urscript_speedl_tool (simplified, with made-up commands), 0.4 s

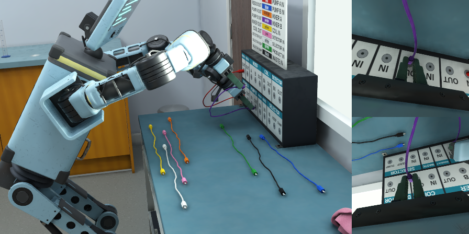R 196 473 1750, 64 76 8, -14 1 99, 13. L 260 618 1948, 63 77 9, -14 -1 99, 13. Base. Camera 1540, -2 32 95, 100 6 0

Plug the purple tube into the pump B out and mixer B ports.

right: speedl(in_tool([0.000, 0.000, 0.000, 0.00, 0.00, 0.00]), a=5)
right: rq_move(255)
left: speedl(in_tool([-0.024, -0.001, 0.021, 0.00, -0.01, 0.00]), a=5)
left: rq_move(255)
set_base([0.000, 0.000, 0.000])
